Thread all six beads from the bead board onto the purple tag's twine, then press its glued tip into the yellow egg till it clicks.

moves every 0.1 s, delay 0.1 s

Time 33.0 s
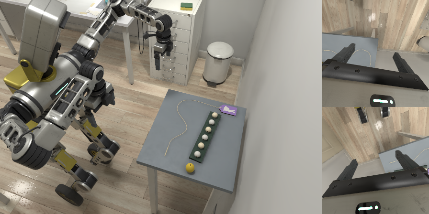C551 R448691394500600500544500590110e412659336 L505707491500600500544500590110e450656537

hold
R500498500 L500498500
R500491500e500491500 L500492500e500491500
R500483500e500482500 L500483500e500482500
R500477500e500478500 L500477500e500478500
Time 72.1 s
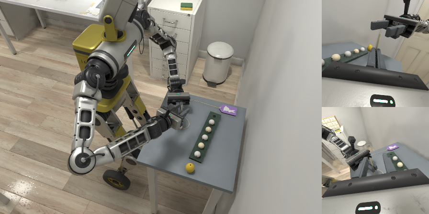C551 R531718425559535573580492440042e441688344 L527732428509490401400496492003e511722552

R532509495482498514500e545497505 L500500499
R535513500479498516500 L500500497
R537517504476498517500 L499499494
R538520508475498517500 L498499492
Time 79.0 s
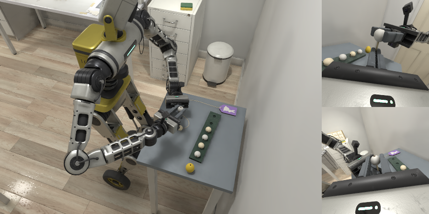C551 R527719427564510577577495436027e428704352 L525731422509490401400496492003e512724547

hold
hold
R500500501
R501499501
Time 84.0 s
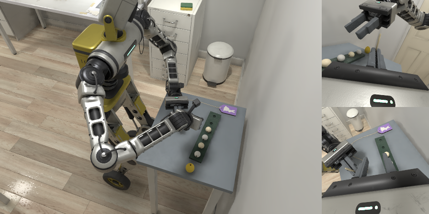C551 R548727418537577551585494447042e464687349 L524731418509490401400496492003e512726544

R526525508476497516500 L497500492e501503493
R524527508477497516500 L498499494e501502494
R522527507478498515500 L499499496e501501496
R517526506479498514500 L499500498e501501498
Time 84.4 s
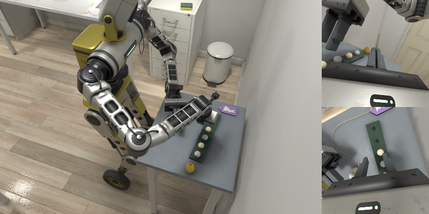C551 R558737421518595525588497452042e489683365 L523731416509490401400496492003e512726542

R511524504482497512500 Le500500499
R505520501486498509500
R501515499489499507500
R500510498493499504500
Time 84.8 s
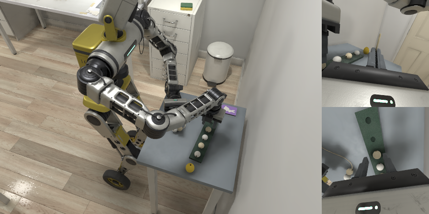C551 R561747422501600502589500455042e500682380 L523731416509490401400496492003e512726542

R500505499497499502500
R499502500499500501500
hold
R500500500
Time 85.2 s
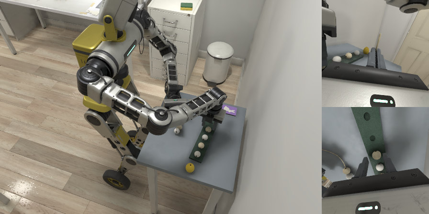C551 R560748421500600500589500455042e501682382 L523731416509490401400496492003e512726542

hold
hold
hold
hold
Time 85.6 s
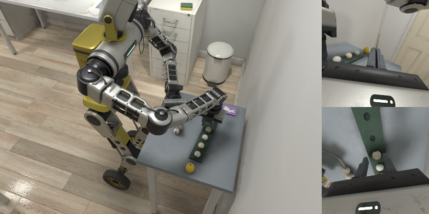C551 R561748421500600500589500455042e501682382 L523731416509490401400496492003e512726542

hold
hold
R500501500
R501504500
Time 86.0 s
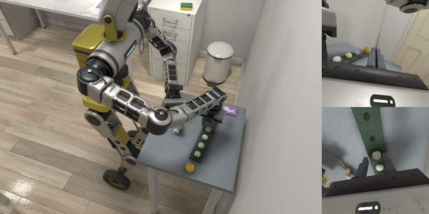C551 R561748421500600500589500455042e501682382 L523731416509490401400496492003e512726542

R502509500
R502513501
R502514501
R501512500
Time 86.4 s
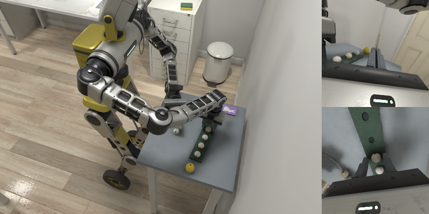C551 R561753421500600500589500455042e502685383 L523731416509490401400496492003e512726542

R501508500500500500460
R501504500500500500460
R500501500500500500473
hold
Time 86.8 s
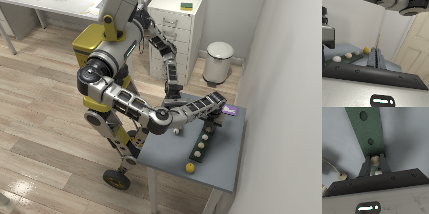C551 R562755421500600500589500455026e502686384 L523731416509490401400496492003e512726542

hold
R499496500501500499500
R499490501503500498500
R498479502510501494500
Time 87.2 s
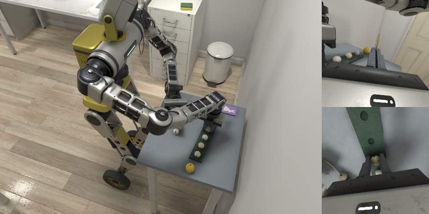C551 R561753421501600502589500455026e501685382 L523731416509490401400496492003e512726542

R495471502516502489500
R489465500521503485500
R483462500524503484500
R477463499526503483500
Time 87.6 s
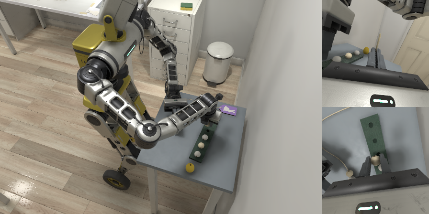C551 R556736422525590534587495450026e486685363 L523731416509490401400496492003e512726542

R473465499526503483500
R471466499526503483500
R470467500526503483500
R467470499526503483500
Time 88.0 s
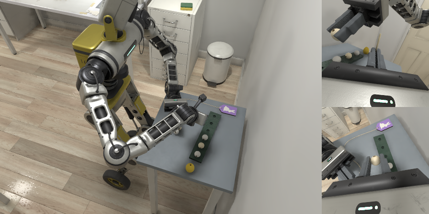C551 R544723421546566560583493444026e460689348 L523731416509490401400496492003e512726542

R465473497525502483500
R468478496522502485500
R473483496519502487500
R477489499517502488500
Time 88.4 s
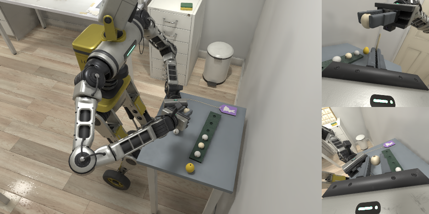C551 R530713420559531574579494439026e435689344 L523731416509490401400496492003e512726542

R482497504515502490500
R489503505511502492500
R496505504507502495500
R500504502504501497500
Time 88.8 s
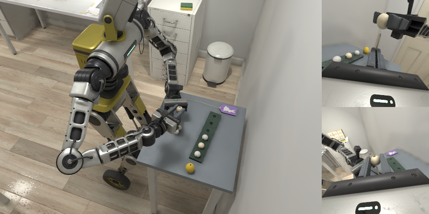C551 R525713422564510576577496436026e425698349 L523731416509490401400496492003e512726542

hold
hold
hold
R500501500
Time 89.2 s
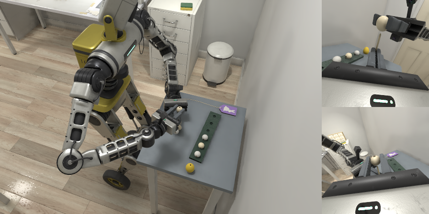C551 R525713422564509576577496436026e424700350 L523731416509490401400496492003e512726542

hold
R499502500
R500504499
R500506499
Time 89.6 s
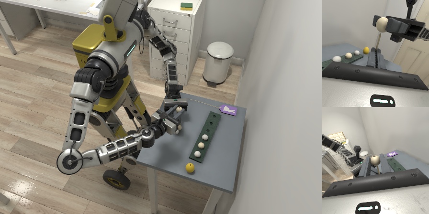C551 R525714421564509576577496436026e424700350 L523731416509490401400496492003e512726542

R500506500
R500505500
R500505499
R500505499
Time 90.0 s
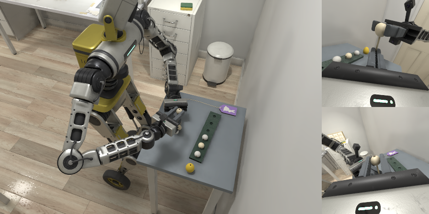C551 R525717421564509576577496436026e424702351 L523731416509490401400496492003e512726542

R500505499
R500505500
hold
hold
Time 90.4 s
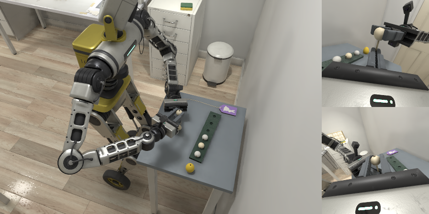C551 R525718421564509576577496436026e423703352 L523731416509490401400496492003e512726542

hold
R500500500500500500515
R500500500500500500511
hold
hold
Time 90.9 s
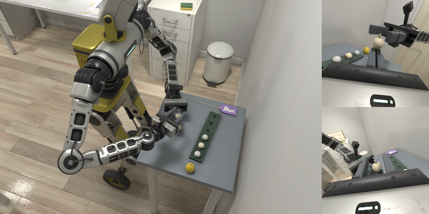C551 R525718421564509576577496436037e423703352 L523731416509490401400496492003e512726542

hold
hold
R499500499500500500463
hold
R500500500
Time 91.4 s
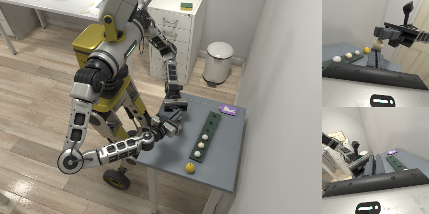C551 R524718421564509576577496436003e423703352 L523731416509490401400496492003e512726542

hold
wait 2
L500499500500500500537
hold
hold
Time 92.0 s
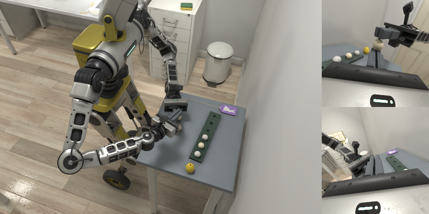C551 R525718421564509576577496436003e423703352 L523730416509490401400496492021e512726542

hold
hold
hold
hold
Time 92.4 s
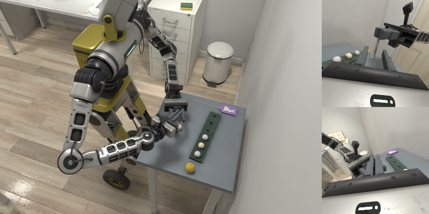C551 R525718421564509576577496436003e423703352 L523730416509490401400496492040e512726542

hold
L500501500500500500460
hold
hold
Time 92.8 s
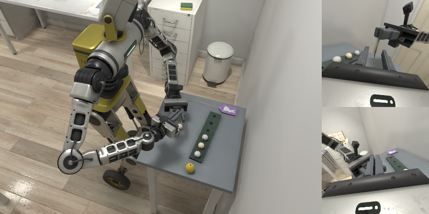C551 R525718421564509576577496436003e423703352 L523731416509490401400496492007e512726542

hold
hold
hold
hold
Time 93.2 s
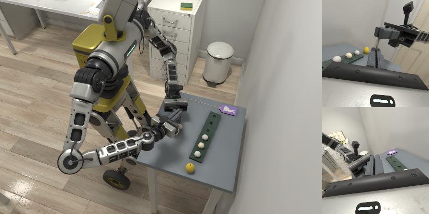C551 R525718421564509576577496436003e423703352 L523731416509490401400496492003e512726542

hold
hold
R500500500500500500517
hold
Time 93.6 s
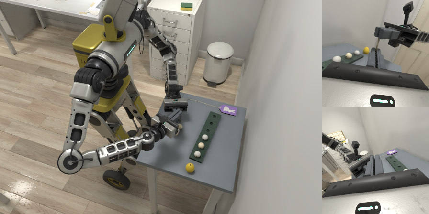C551 R525718421564509576577496436003e423703352 L523731416509490401400496492003e512726542

hold
hold
R500500500500500500522
R498499498
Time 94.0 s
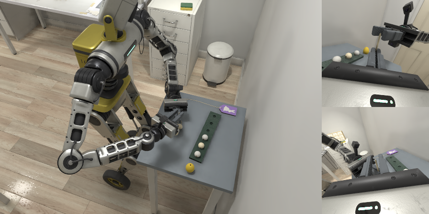C551 R525718421564509576577496436042e423703352 L523731416509490401400496492003e512726542

R496497495
R497495488495499503500
R499494482489498508500
R507498481485498511500
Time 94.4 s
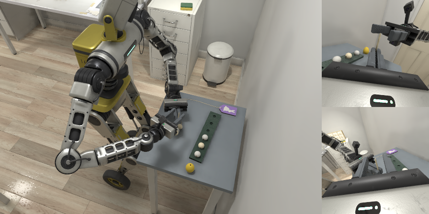C551 R524717417563516576578495437042e423694347 L523731416509490401400496492003e512726542

R517503483483498512500
R524508486481497513500e534492493 L500500499
R529512490479497515500 L499499496
R532516493477498516500 L498499494
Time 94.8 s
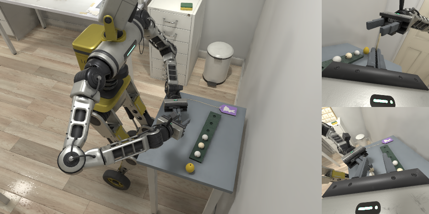C551 R531719411554547570581493442042e438689344 L523731416509490401400496492003e512727541

R532517496476498516500 L498499494
R531520499476498516500 L498499494
R529523500477498516500 L497499492
R526525501477498516500 L497499493
